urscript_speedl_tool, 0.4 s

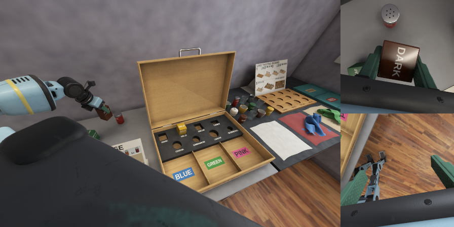R 563 209 86, 0 100 0, 90 0 -43, 110. L -382 431 489, 12 92 37, 95 1 -32, 49. Base. Head 26 43. Camera 1447, 0 68 73, 100 0 0

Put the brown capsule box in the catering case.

speedl(in_tool([0.000, 0.000, 0.000, 0.00, 0.00, 0.00]), a=5) # right
rq_move(0) # right
speedl(in_tool([-0.027, 0.193, -0.041, -0.23, 0.00, 0.60]), a=5) # left
rq_move(155) # left
set_base([0.000, 0.000, 0.000])
set_head([0.00, 0.00])
